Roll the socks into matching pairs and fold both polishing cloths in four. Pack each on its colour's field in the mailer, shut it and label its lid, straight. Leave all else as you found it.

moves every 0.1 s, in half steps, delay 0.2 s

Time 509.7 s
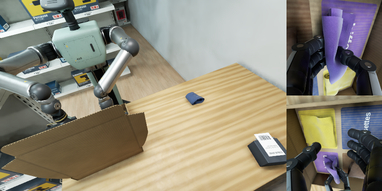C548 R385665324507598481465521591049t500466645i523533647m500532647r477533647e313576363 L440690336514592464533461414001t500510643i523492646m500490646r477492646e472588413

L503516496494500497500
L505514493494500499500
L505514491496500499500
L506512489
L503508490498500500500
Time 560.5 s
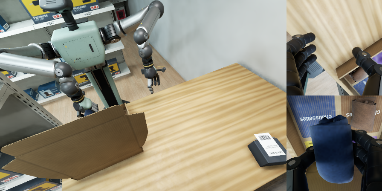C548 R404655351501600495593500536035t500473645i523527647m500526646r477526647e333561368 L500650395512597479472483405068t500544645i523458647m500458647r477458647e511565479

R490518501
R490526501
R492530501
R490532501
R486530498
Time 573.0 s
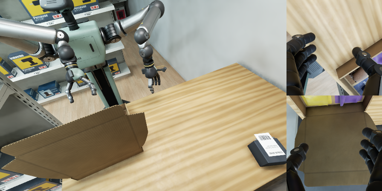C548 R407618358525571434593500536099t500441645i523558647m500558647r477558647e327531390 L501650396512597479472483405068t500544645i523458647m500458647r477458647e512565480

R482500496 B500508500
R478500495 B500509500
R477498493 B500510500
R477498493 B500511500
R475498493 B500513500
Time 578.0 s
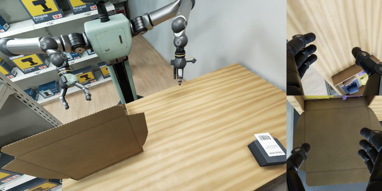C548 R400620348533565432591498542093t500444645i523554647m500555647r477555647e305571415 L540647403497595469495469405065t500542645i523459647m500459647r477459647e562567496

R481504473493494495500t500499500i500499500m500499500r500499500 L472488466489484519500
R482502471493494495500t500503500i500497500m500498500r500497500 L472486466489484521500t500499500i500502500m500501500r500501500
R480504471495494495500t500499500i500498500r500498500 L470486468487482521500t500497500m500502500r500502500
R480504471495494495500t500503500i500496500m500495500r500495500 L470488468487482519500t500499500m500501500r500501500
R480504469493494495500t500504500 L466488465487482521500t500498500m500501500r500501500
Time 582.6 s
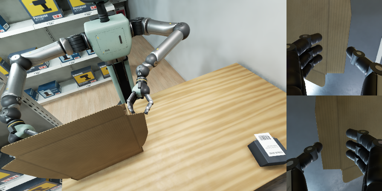C548 R367629292571526434568500573044t500469645i523530647m500530647r477530647e300593415 L481628335492526404600500492044t500532645i523470647m500470647r477469647e548591454

R519498464 L517498464500502502500
R517496462 L519498464e488496486
R517496464498498500500 L519498466500502500500
R515496466 L514496468
R514498468500498500500 L514498470500502500500
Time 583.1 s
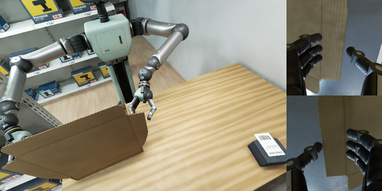C548 R371629281572526436567500575044t500469645i523530647m500530647r477530647e309592405 L485628325491526404600500490044t500532645i523470647m500470647r477469647e546591450

R514498470 L514498474
R511498477 L511498479500502500500
R510496485498498500500 L508498487
R511496495 L499496492498502500500
R512496502500500500500 L491498493
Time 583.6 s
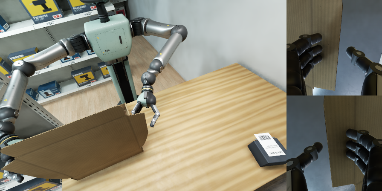C548 R374629273573526437565500576044t500469645i523530647m500530647r477530647e317594398 L488629318489526404599500489044t500532645i523470647m500470647r477469647e543592448

R521496507 L479498491r500501500
R531496512 L471498488
R536498515 L469498488
R532498516 L473500492
R524498513t500502500 L480498497t500498500r500497501e482498484
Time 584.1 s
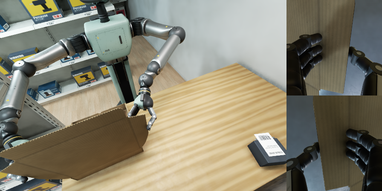C548 R379629274573526437566500575046t500467645i523530647m500530647r477527646e317593398 L482628315489526404599500488045t500533645i523470647m500470647r477473646e539593444

R517496510t500502500m500499500r500501501 Lr500493502
Rt500508499i500498500m500497500r500497500 Lt500496499i500502499m500502499r500498501
Rt500513498i500496499m500495499r500494499 Lt500492499i500503499m500504499r500499501
Rt500517498i500494499m500495499r500494499 Li500504499r500500501
Rt500516498m500496499 Lt500491499
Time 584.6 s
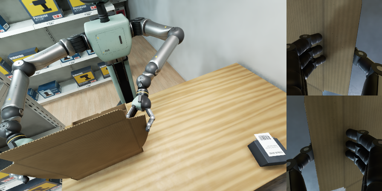C548 R381629275573526436566500575048t500462645i523528646m500528647r477527647e317593398 L481629314489526404599500489047t500537645i523471646m500471646r477478645e538592443

R515496510500500500500 L488498502500500500500
R519496513500504500500t500511498i500499500m500499500e502494498 L485498504500494500500
R520496515500510500500t500507499i500502500m500502500r500500499e498488502 L483498506500490502500
R520496517500512500500t500505500i500503501r500501500 L481496508500488502500
R520496517500512500500t500504500i500504501m500503501 L481498508502488500500
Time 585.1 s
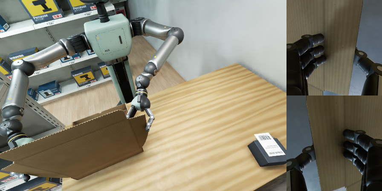C548 R381629275570526434569499573041t500466644i523524646m500524646r477524646e316592399 L481629314493526404600499493045t500536645i523473646m500473646r477479645e537592442

R520496517500514500500t500506500 L479498505500486500500
R520494517500514502500t500511499i500500499m500499500r500500501 L479498505500484500500
R518494514500514502500t500516498i500497499m500497499r500498500 L479498505500484500500
R518496514500516500500 L481498506500482500500
R519496513500518500500 L481498506500482502500
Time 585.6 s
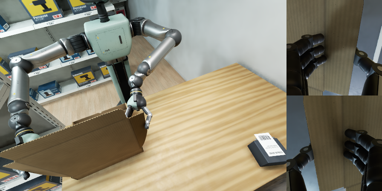C548 R381629277559527423580500561048t500461645i523527646m500526646r477524646e311590403 L480628315509526404600499509046t500538645i523474646m500474646r477479645e532594438

R521496513500518500500 L481500506500482502500
R521496513500520500500 L481500506500480500500
R521496513500520500500t500513498 L483500506500478500500
R521496513500520500500t500511498i500501500m500501500r500500499 L483500504500478502500
R519496513500520500500t500504500i500505501m500506501r500507501 L483500504500480502500
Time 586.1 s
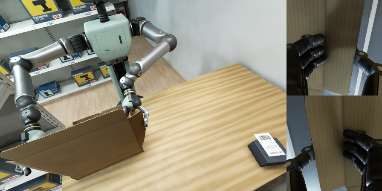C548 R382629279543526414590499544042t500464645i523525646m500524646r477523646e310590404 L478628316527525407596499528046t500538645i523474646m500474646r477477646e525599433

R519496513500520500500t500504500 L483500504500478500500
R517496512500522502500t500505501 L485500504500478500500
R515498512500522500500t500508500 L483500504500478502500
R515498510500522500500t500509500 L484500502500478502500t500494500i500496501m500496501r500493501
R515498510500522500500t500511499e527488479 L483500504500476500500t500494500
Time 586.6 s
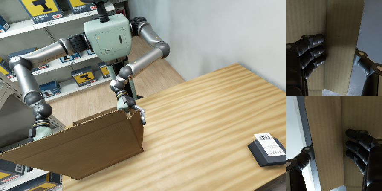C548 R383629280526527407596500527049t500462645i523529647m500529646r477529647e312590403 L477628317543526414589500545045t500537645i523474646m500474646r477477646e516605429

R513498510500518500500t500511499 L487500504500480500500t500493500i500497501
R511498508500510500500 Lt500491499m500499500r500497500
Rt500510498 L496500503t500490499
Rt500509498 Lt500490499
Rt500509498 Lt500490499
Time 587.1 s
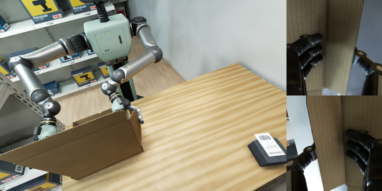C548 R383629281512526404599499513045t500467646i523529647m500530646r477530647e316588399 L475628317556526421582500558048t500536645i523470647m500470647r477471647e505609426

hold
hold
Lt500492498
Rt500505499
hold
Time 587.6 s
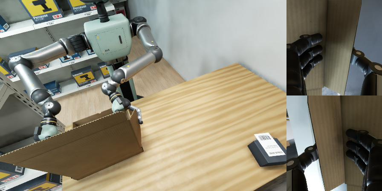C548 R384629281512526404599500513042t500470645i523529647m500530646r477530647e316588399 L475628317556526421582500558043t500531645i523470647m500470647r477470647e505609426

hold
Rt500504499 Lt500495499
R507498505
R511498508t500503499 L490500501t500496499
R515498512 L486500500
R514500514 L482500502t500497500
